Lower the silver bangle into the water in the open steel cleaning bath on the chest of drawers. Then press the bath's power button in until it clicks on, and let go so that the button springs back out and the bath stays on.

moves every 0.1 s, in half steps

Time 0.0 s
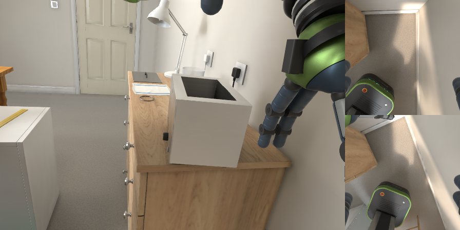C521 R508492279509600499491500400126t500425646i512574647m488574647e420460279 L543531299508599493506492400126t500575645i512426647m488426647e460475360

R497498500 L497498500
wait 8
L494496505501502499500t500499500i500501500m500501500
L480492531504510496500t500491500i500509500m500509500
L462488566507520493500t500488500i500512500m500512500
L441482603512530489500t500489500i500511500m500511500
L426476627515538487500t500489500i500511500m500511500
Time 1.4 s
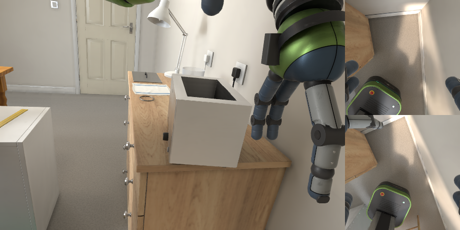C521 R508492278509600499491500400126t500425646i512574647m488574647e420460279 L539530306511599495497495400110t500564646i512437647m488437647e455479364

L413474641521542484500t500489500i500511500m500511500
L406472647522544483500t500489500i500511500m500511500
L403472647524544482500t500489500i500511500m500511500
L403474650524544482500t500489498i500511497m500511497
L406480650525542480500t500489494i500511493m500511493
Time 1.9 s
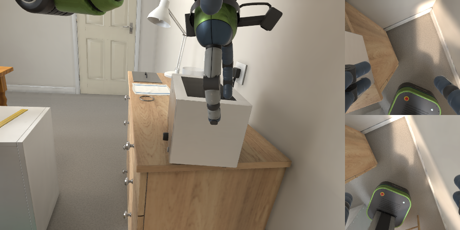C521 R508492279508600499491500400126t500425646i512574647m488574647e420460279 L522524335523597504469511405078t500548646i512453646m488453646e435489377

L410486655525540480500t500488488i500512487m500512487
L415494658525538480500t500488485i500512486m500512486
L424502661528536480500t500489489i500511490m500511490
L432510664528534480500t500489494i500511495m500511495
L442516666531532481500t500490498i500510499m500510499
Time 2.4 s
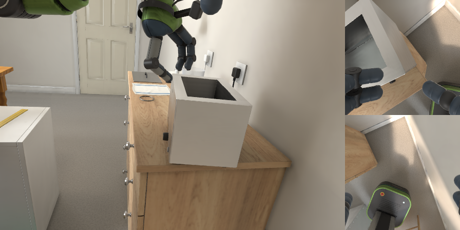C521 R508492279509600499491500400126t500425646i512574647m488574647e420460279 L507523366539592511449531420042t500530630i512472631m488472631e412492385

L454518669532534482500t500494500i500505500m500505500
L464518671536534484500t500495500i500505500m500505500
L472512674539536487500t500499500i500501500m500501500
L479508676542538490500t500495498i500504499m500504499
L481504677541540495500t500497500i500503500m500503500
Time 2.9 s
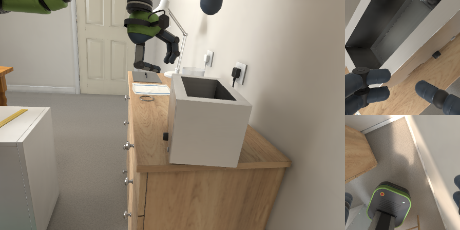C521 R508492279509600499491500400126t500425646i512574647m488574647e420460279 L500526400552583520437553443027t500523629i512479631m488479631e400491383

L481502677543542500500t500496498i500503499m500503499
L478504677542544508500t500499501i500501501m500501501
L475510674542548514500
L472520664540550524500
L469528653536552529500
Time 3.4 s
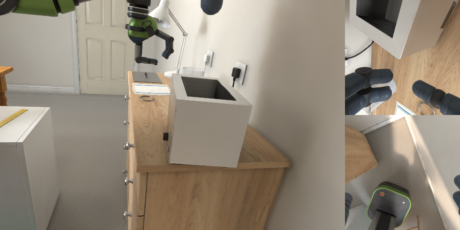C521 R508492279509600499491500400126t500425646i512574647m488574647e420460279 L497528434556579524423561481022t500520629i512481631m488481631e406492382

L470538636532552533500
L473546623527554537500
L478554611524554540500
L481560602523554541500
L483566595522556540500
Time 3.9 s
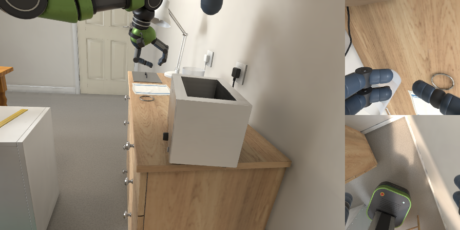C521 R508492279509600499491500400126t500425646i512574647m488574647e420460279 L492537458544587520411540521022t500520630i512481631m488481631e416492389

L483570590520556538500
L482572585519556539500
L484574584519556539500
L484576581519558539500
L484576578518558538500
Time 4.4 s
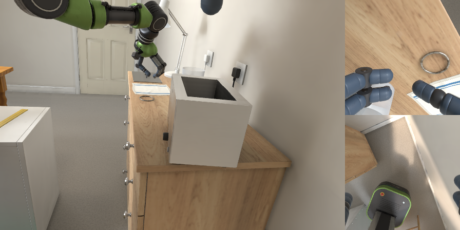C521 R508492279509600499491500400126t500425646i512574647m488574647e420460279 L488552475528595517419513557022t500520630i512481631m488481631e423491396

L484574573516556536500
L486568569515554532500
L488558559511548528500
L489548547509540522500
L491530532506526513500
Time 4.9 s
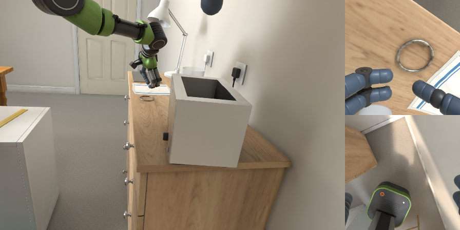C521 R508492279509600499491500400126t500425646i512574647m488574647e420460279 L485565487513598518443492582022t500520630i512481631m488481631e429489404

hold
hold
hold
hold
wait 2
L497498500
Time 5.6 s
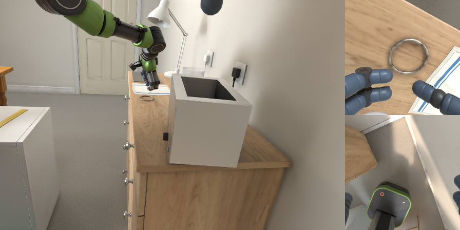C521 R508492279509600499491500400126t500425646i512574647m488574647e420460279 L485567490511598519449489585022t500520630i512481631m488481631e430488405

hold
L496496498
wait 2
L497498500
hold
L497500500499500501500
L500506494491500508500
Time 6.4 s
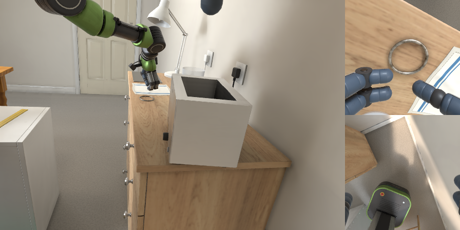C521 R508492279509600499491500400126t500425646i512574647m488574647e420460279 L485567489511598519449489585022t500520630i512481631m488481631e430488404

L504518489482500513500
L507536483476500518500
L508552482473500521500
L505562485479500516500
L502560490485500510500
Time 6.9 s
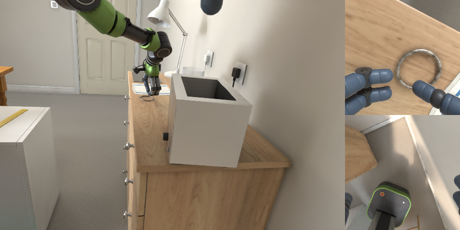C521 R508492279509600499491500400126t500425646i512574647m488574647e420460279 L486575487500600505450495586022t500520630i512481631m488481631e439484413

L498542494
hold
L496506498
hold
hold
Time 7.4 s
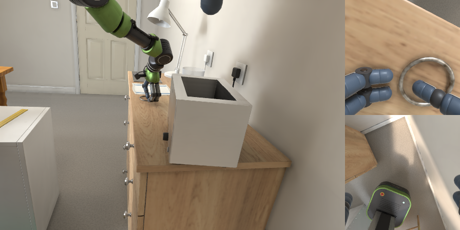C521 R508492279509600499491500400126t500425646i512574647m488574647e420460278 L486580486498600502449497586022t500520630i512481631m488481631e443481417

hold
hold
hold
hold
hold
hold
hold
hold
hold
hold
hold
L497498500
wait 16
L497500500
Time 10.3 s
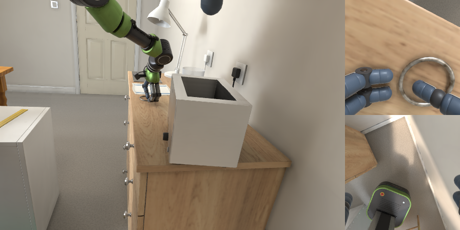C521 R508492279509600499491500400126t500425646i512574647m488574647e420460278 L486580486498600502450497586022t500520630i512481631m488481631e443481417

hold
hold
hold
hold
L499496499
hold
hold
L497498500
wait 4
L497500500
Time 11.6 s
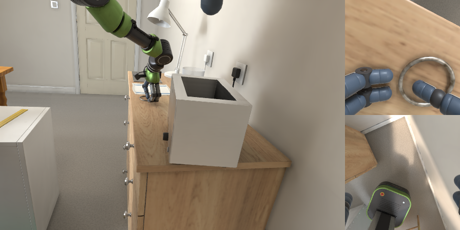C521 R508492279509600499491500400126t500425646i512574647m488574647e420460278 L486581486498600502450497586022t500520630i512481631m488481631e443481417

L499502499
L497504500
hold
L497502500
hold
L497502497
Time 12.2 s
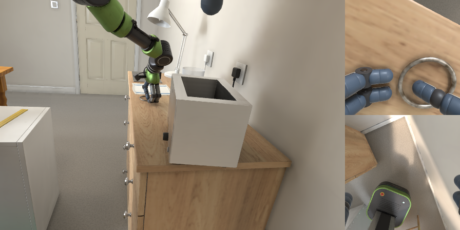C521 R508492279509600499491500400126t500425646i512574647m488574647e420460278 L486581486498600502449497586022t500520630i512481631m488481631e444480418

L497504497i500500499m500500499
hold
Lt500501500
hold
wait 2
L496504498t500496501i500504501m500504501
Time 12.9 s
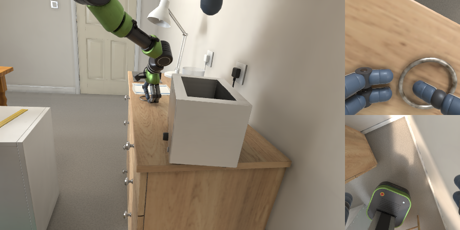C521 R508492279509600499491500400126t500425646i512574647m488574647e420460279 L486582486498600502449497586022t500520629i512481630m488481630e444480418

hold
Li500505500m500505500
Lt500496501i500505500m500505500
Lt500496501i500505500m500505500
Lt500496500i500505500m500505500
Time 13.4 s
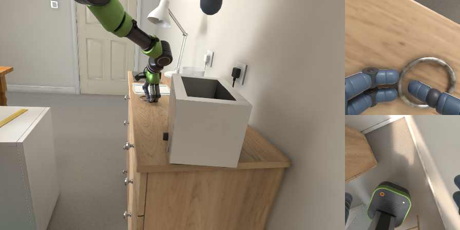C521 R508492279509600499491500400126t500425646i512574647m488574647e420460279 L486582487498600503449497586009t500514629i512488631m488488631e444480418

Lt500496501i500505500m500505500
Lt500496501i500505500m500505500
Lt500496501i500505500m500505500
Lt500496501i500504500m500504500
Lt500496501i500503500m500503500
Lt500496497i500504497m500504497
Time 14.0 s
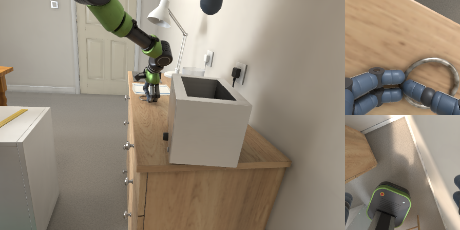C521 R508492278509600499491500400126t500425646i512574647m488574647e420460279 L486582486498600502449497586000t500509629i512494631m488494631e444480418

Lt500490492i500509494m500508494
Lt500486488i500513491m500512491
Lt500487491
Lm500513492
L496502498
hold
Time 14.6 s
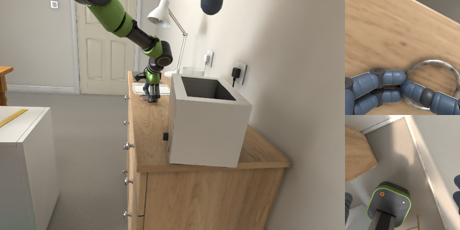C521 R508492278509600499491500400126t500425646i512574647m488574647e420460278 L486582486498600502449497586000t500507627i512495630m488494630e444480418

L497496500
L497492500503502500500
L497482497504502499500
R496498498 L502464490509506498500
L508446482512508495500
L522428465513512491500
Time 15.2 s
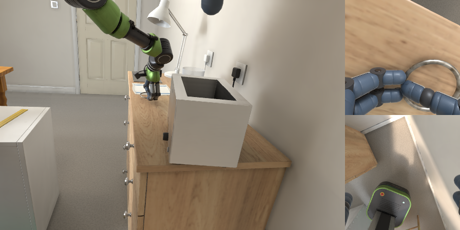C521 R508492279509600499491500400126t500425646i512574647m488574647e420460278 L487578485499600506451495587000t500507627i512495630m488494630e440483413

L537416448516514488500
L551408431515518487500
L562406419514518485500
L568404413509520486500
L570402414506520489500
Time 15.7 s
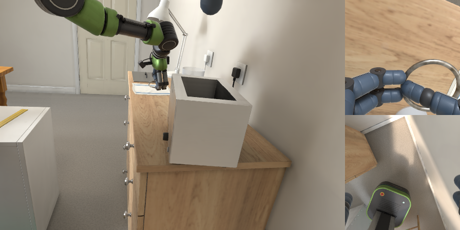C521 R508492278508600499491500400126t500425646i512574647m488574647e420460278 L497561473509598515461490591000t500507627i512495630m488494630e430489399

L572396418503520492500
L573392425500520494500
L572388431497520500500
L574388432493520504500t500488493i500513491
L574398424488520511500
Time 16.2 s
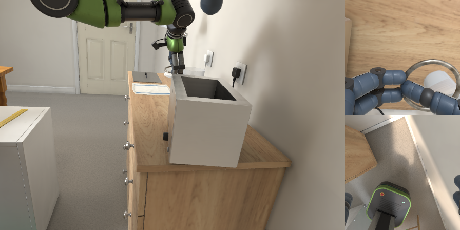C521 R508492278509600499491500400126t500425646i512574647m488574647e420460279 L512540458513598514473490596000t500507627i512495631m488494630e431489395

L571412411482522516500
L568434392479522521500
L560452378476522524500
L549468366477520526500
L538478359481520524500
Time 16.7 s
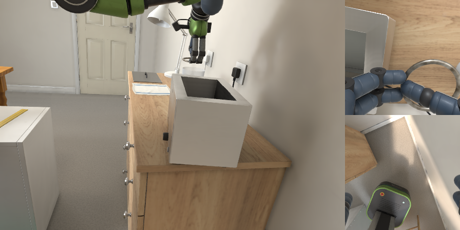C521 R508492279509600499491500400126t500425646i512574647m488574647e420460279 L525527438501600500488500599000t500507627i512495631m488494630e445486395

L530486356483518523500
L522494355486518520500
L517498362486516518500
L511506373485516516500
L507510393485514513500
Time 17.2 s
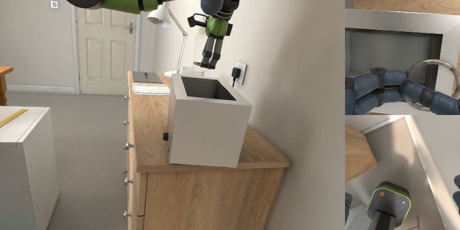C521 R508492278509600499491500400126t500425646i512574647m488574647e420460279 L530526410487599491499509600000t500507627i512495631m488494630e452483389

L501514414485510510500i500513489m500513490
L499508445490506506500
hold
hold
L497498497
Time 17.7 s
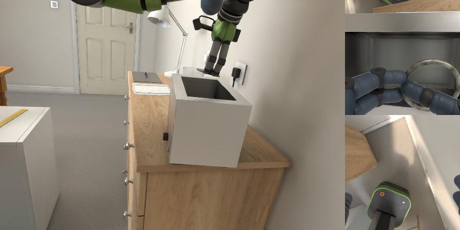C521 R508492279509600499491500400126t500425646i512574647m488574647e420460279 L531528398481597486503515599000t500507627i512495631m488494630e454482386

hold
hold
L497518500t500489493
L496538501500498500500
L494558502501496501500
L494570502503496500500
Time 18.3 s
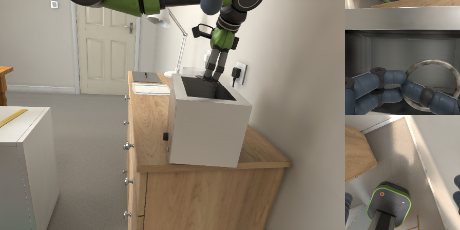C521 R508492278509600499491500400126t500425646i512574647m488574647e420460279 L531534398481597485502515599000t500507627i512495631m488494630e454482387

L494576502503496500500
L496582501
L496582501503498500500
L496582501
L497576500501498499500
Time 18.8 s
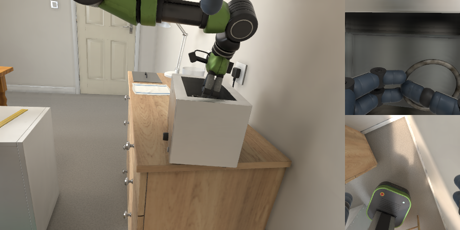C521 R508492278509600499491500400126t500425646i512574647m488574647e420460279 L530551399480597487500514599000t500507627i512495631m488494630e455481386

L497570500
L497558500t500489494i500513488m500514490
L497550500
L497538500
L497530500t500486490i500512491m500513492
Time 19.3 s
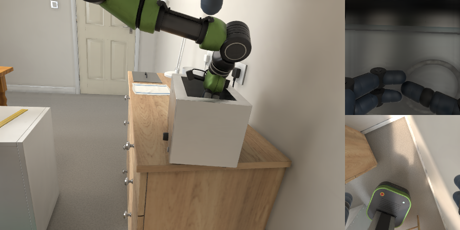C521 R508492278509600499491500400126t500425646i512574647m488574647e420460279 L530562399481597487500514599000t500507627i512495631m488494630e458480387

L497518500
hold
hold
hold
hold
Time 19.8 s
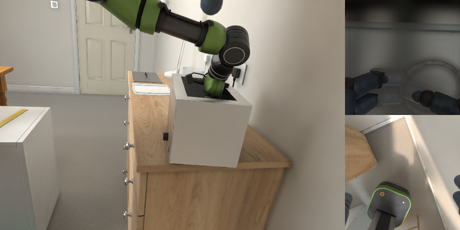C521 R508492278509600499491500400126t500425646i512574647m488574647e420460279 L531564399481597487500514599000t500507627i512495631m488494630e459479387

Lt500488491i500511492m500511492
Lt500496496i500503496m500504496
Lt500505501i500494499m500495499
Lt500508503i500491500m500492501
Lt500509503i500490500m500491501
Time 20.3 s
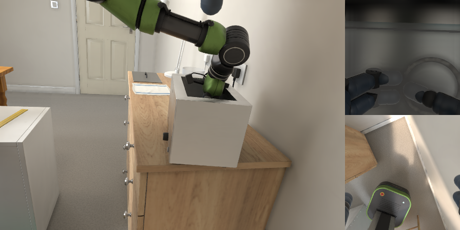C521 R508492278509600499491500400126t500425646i512574647m488574647e420460279 L531564399481597487500514599005t500512628i512490630m488490630e459479387

Lt500506502i500494501m500494501
Lt500502500i500498500m500498500
hold
hold
hold
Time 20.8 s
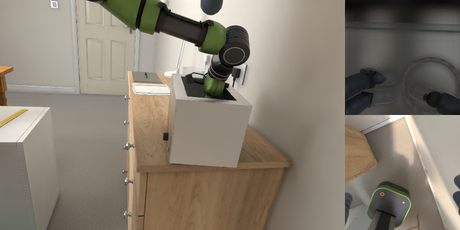C521 R508492278509600499491500400126t500425646i512574647m488574647e420460279 L531564399481597487500514599013t500515629i512486630m488486630e459479387

L496476498501500501500t500509500i500491500m500491500
L496450498t500517500i500483500m500483500
L496422498t500524511i500476511m500475511
L497406500t500525516i500473516m500472516
L497396497500502500500t500525514i500472514m500472514
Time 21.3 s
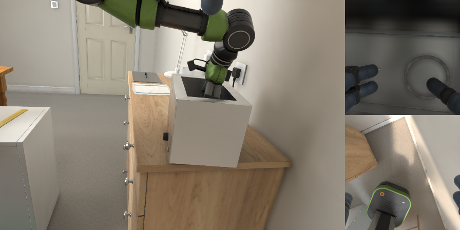C521 R508492278509600499491500400126t500425646i512574647m488574647e420460279 L530553399481597487500513599068t500542642i512458643m488457643e456481386

L499392499t500526507i500476506m500476506
L499390496497504500500i500484502m500484502
L499392496496504498500i500491500m500491500
L499402496498502494500
L496418496501500486500
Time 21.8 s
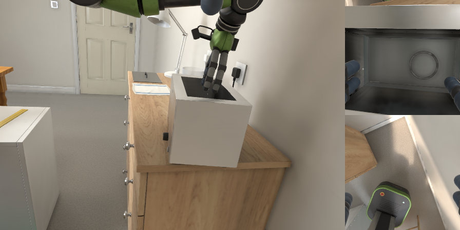C521 R508492278508600499491500400126t500425646i512574647m488574647e420460279 L531532398482598487502514599109t500564646i512438647m488437647e454482386

L486438491507496475500
L474456483511490464500
L450468467513488457500
R494498500 L425472451513486454500
L398478436511486455500
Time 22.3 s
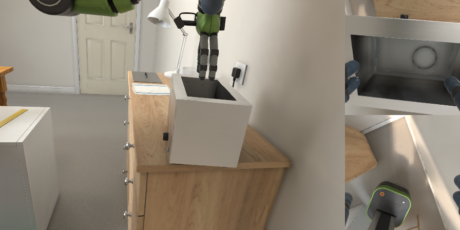C521 R508492278508600499491500400126t500425646i512574647m488574647e420460279 L524524393508599494498506600110t500564646i512437647m488437647e439488384

L380486425510488459500
L372500418506490465500
L373518414503492470500
L389548417500496473500
L410580419499498474500
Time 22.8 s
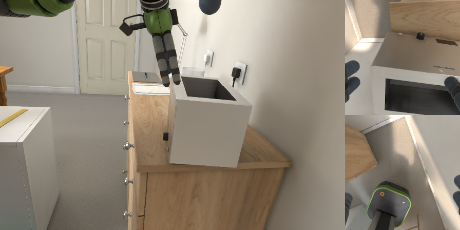C521 R508492279509600499491500400126t500425646i512574647m488574647e420460279 L502527377531595499493503600110t500564646i512437647m488437647e408492386

L438610427496500474500
L461630435496502474500
L481640445495502473500
L493646450495504473500
L500640455493504474500
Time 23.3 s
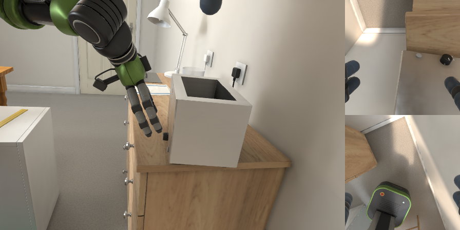C521 R508492279509600499491500400126t500425646i512574647m488574647e420460279 L497552365548588497495506600110t500564646i512437647m488437647e397491394

L504632459494504476500
L504612465494504478500
L505590472494504481500
L501556483
L499528493
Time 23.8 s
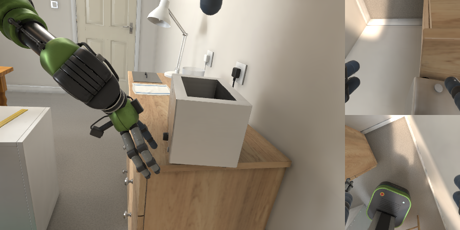C521 R508492278509600499491500400126t500425646i512574647m488574647e420460279 L498571359559580494498510600110t500564646i512437647m488437647e401491393

hold
hold
hold
L499500499
L501500499
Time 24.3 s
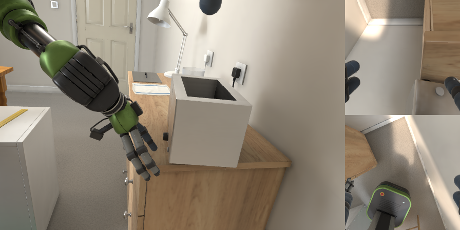C521 R508492279509600499491500400126t500425646i512574647m488574647e420460279 L498572359559580493498510599110t500564646i512437647m488437647e401491393

L507500499
L510500499
L513500499
L510500499
L510500499
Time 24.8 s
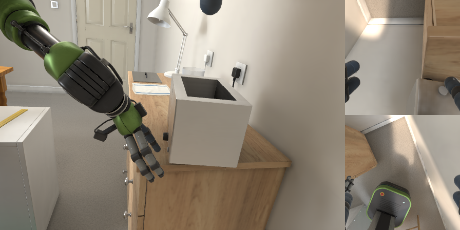C521 R508492278509600499491500400126t500425646i512574647m488574647e420460279 L500572359559580493498510599110t500564646i512437647m488437647e403492391

L510500499
L513500499
L513500499
L511498501
L510498499
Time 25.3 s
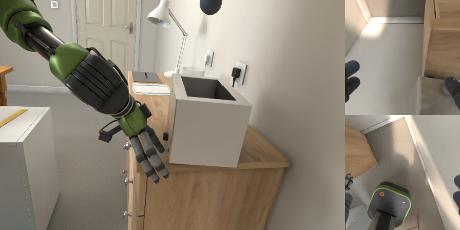C521 R508492279509600499491500400126t500425646i512574647m488574647e420460279 L503573358559580493498510599110t500564646i512437647m488437647e405492390

L508498501
L510498502
L510498502
L511498501
L511498501
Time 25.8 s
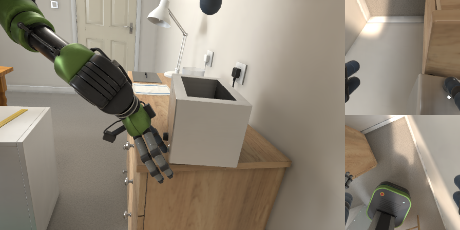C521 R508492279509600499491500400126t500425646i512574647m488574647e420460279 L505573359559580493498510599110t500564646i512437647m488437647e406492389

L513498499
L513498499
L497498500
hold
hold
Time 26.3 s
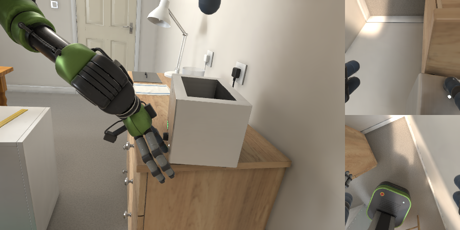C521 R508492278509600499491500400126t500425646i512574647m488574647e420460279 L506573359559580494497510599110t500564645i512437647m488437647e407492388

hold
hold
L499498499
L493498498
L479494497
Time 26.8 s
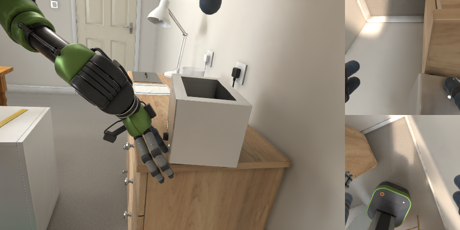C521 R508492278509600499491500400126t500425646i512574647m488574647e420460279 L505573359559580493498510599110t500564646i512437647m488437647e406492389

L460486498
L439472498
L426458498
L424442498
L429434498
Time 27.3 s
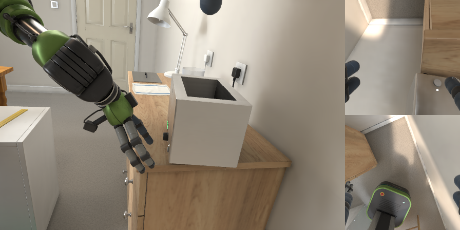C521 R508492279509600499491500400126t500425646i512574647m488574647e420460279 L494566358559580493498510599110t500564646i512437647m488437647e399491395

L443436499
L457448500
L473466500
hold
hold
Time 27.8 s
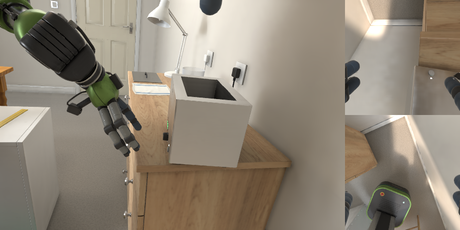C521 R508492278509600499491500400126t500425646i512574647m488574647e420460279 L487558358559580493498510599110t500564646i512437647m488437647e394489402

hold
hold
hold
hold
hold
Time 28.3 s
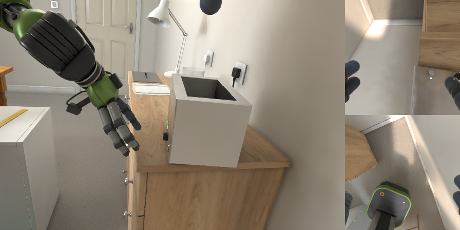C521 R508492279509600499491500400126t500425646i512574647m488574647e420460279 L487558358559580493498510599110t500564646i512437647m488437647e394489402

hold
hold
hold
hold
hold
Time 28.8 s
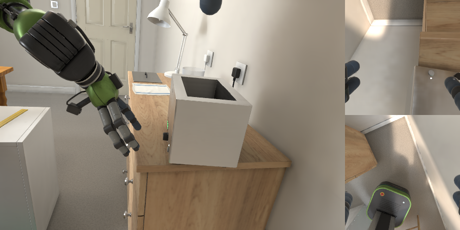C521 R508492279509600499491500400126t500425646i512574647m488574647e420460279 L487558358559580493498510599110t500564646i512437647m488437647e394489402

hold
hold
hold
hold
hold
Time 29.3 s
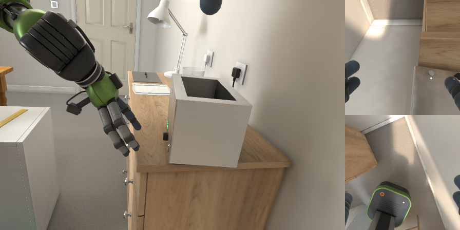C521 R508492279509600499491500400126t500425646i512574647m488574647e420460279 L487558358559580493498510599110t500564646i512437647m488437647e394489402

done
